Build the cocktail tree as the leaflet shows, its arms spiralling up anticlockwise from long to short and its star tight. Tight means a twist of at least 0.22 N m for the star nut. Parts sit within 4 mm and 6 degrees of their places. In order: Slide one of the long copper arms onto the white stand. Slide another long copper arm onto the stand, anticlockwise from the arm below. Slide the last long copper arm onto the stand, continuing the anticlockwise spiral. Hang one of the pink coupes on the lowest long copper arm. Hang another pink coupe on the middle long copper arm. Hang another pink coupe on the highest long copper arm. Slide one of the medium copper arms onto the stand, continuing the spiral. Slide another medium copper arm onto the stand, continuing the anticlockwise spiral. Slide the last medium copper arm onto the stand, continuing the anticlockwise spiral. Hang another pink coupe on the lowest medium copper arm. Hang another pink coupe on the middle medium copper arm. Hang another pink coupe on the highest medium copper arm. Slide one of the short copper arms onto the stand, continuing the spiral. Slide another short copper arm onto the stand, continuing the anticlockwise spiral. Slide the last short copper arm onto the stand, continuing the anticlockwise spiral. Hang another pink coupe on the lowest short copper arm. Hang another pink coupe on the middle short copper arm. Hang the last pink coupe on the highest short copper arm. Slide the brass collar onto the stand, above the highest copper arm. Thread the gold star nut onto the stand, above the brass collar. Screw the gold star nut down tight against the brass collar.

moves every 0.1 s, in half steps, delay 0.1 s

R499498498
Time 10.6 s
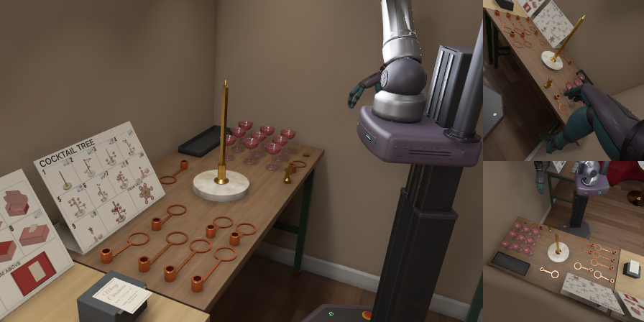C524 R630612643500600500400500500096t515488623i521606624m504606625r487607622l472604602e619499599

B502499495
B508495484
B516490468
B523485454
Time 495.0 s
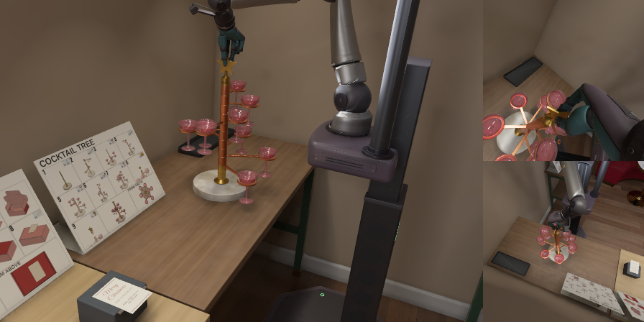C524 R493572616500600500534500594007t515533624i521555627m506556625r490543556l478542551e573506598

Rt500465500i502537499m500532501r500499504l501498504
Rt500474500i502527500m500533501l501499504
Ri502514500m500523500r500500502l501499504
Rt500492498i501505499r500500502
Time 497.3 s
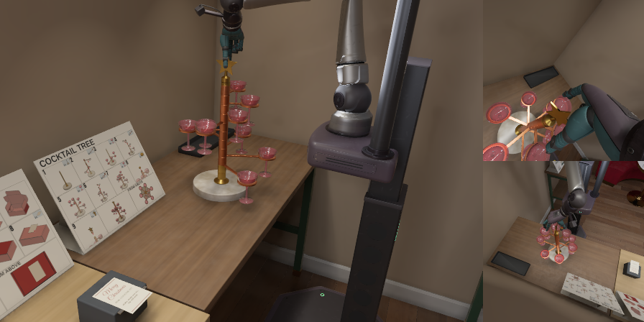C524 R493572616500600499497501600096t515488623i523601626m506606626r490540566l479539559e584503593

R502500500500454502500e543488461
R502498500500452500500e539490460
R502498500502452500500e535490453
R502498500502452500500
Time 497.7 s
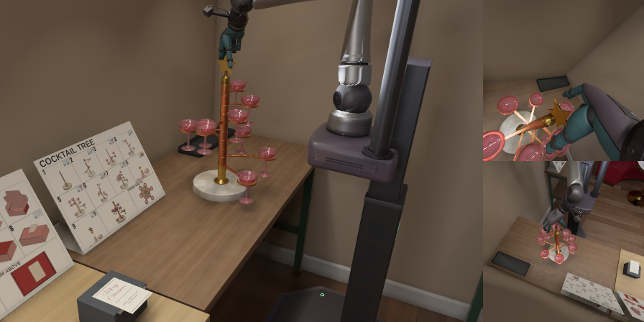C524 R493572615501600499466501594096t515488623i523601626m506606626r490540566l479539559e592500585

R502498499500452502500
R502498499500452502500
R502498500500452502500
R500498500500454500500
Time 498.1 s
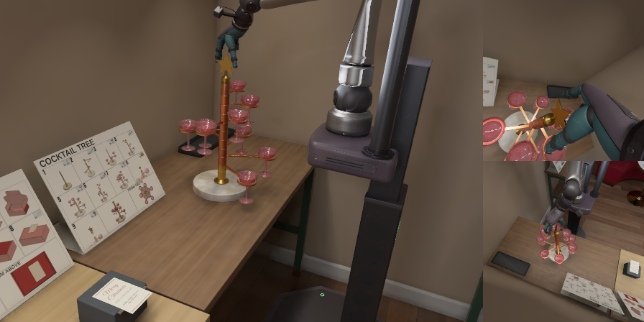C524 R493572615500600499441501581096t515488623i523601626m506606626r490540566l479539559e595499570

R498498501501454502500
R500498502500452502500
R501498502500452502500
R501496502500452500500
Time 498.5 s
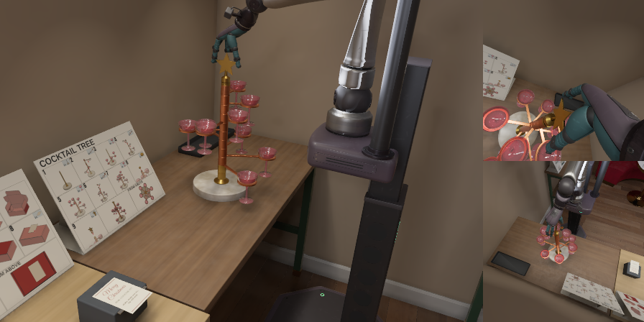C524 R493572615500600499423501564096t515488623i523601626m506606626r490540566l479539559e594499565

R502498500500452500500
R502498500500452502500
R502500500500450502500
R502498500500450502500
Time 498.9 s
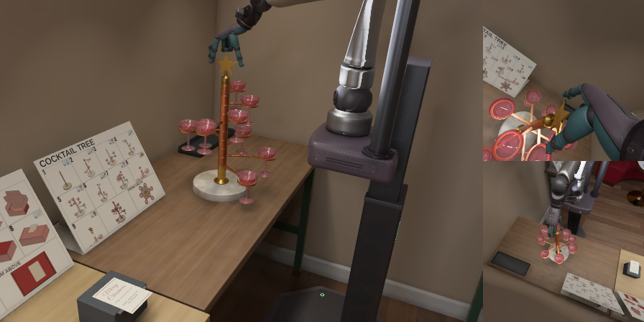C524 R493572615500600499408501540096t515488623i523601626m506606626r490540566l479539559e595499567

R502498500500452500500
R504500501500452500500
R502500499500452500500
R504500499500452502500
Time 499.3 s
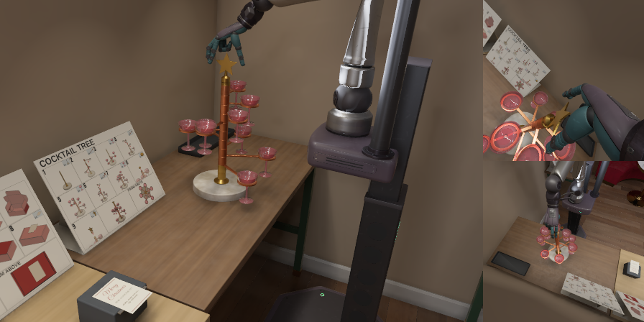C524 R493572615500600499401500513096t515488623i523601626m506606626r490540566l479539559e595499573

R504500499500452502500
R502498499500452502500
R502500499500452500500
R502498499500452500500
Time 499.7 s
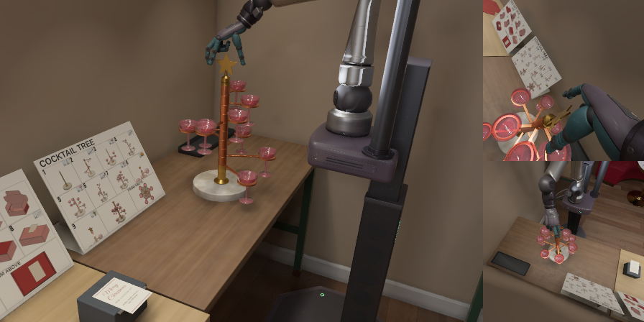C524 R493572615500600499401500484096t515488623i523601626m506606626r490540566l479539559e595500581

R504500499500452500500
R504498501500452500500e497520576
R502500500500452500500t500503501i500501500m500499500
R502500500500452500500t500512503i500497501m500494501r500500499l500500499
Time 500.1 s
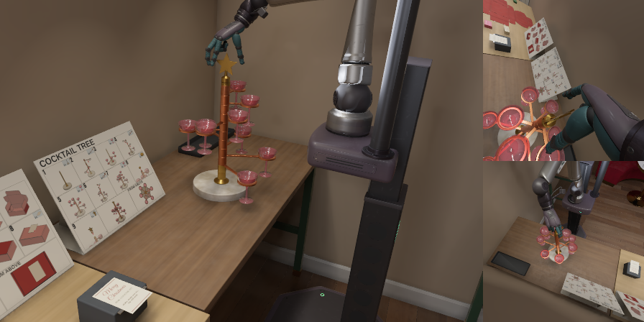C524 R493572614500600500410500457096t515488623i523601626m506606626r490540566l479539559e594502593

R502500499500452500500t500510501i501498500m500490500r500500501l500500501
R502500499500452502500t500505500
R504500499500452502500t500508499i500493499m500490499r500500501l500500501
R504500499500452500500t499503499m500496499
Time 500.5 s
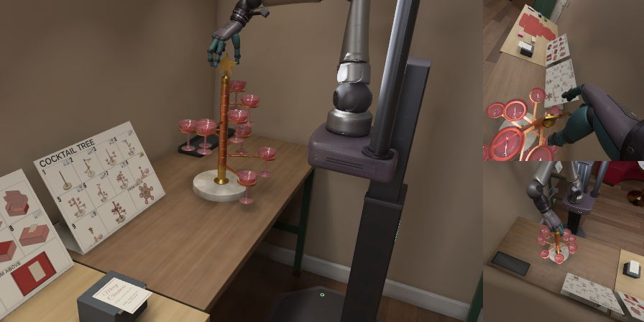C524 R493572614500600500425500433084t516498625i524597627m506597626r490540566l479539560e592506605

R504498499498454500500t500512500m500488500
R504498499498454500500t500510500i500493499m500489500
R504498499500458500500t500513500i500489500m500488500
R502498499500462500500t500511500i500489500m500488500
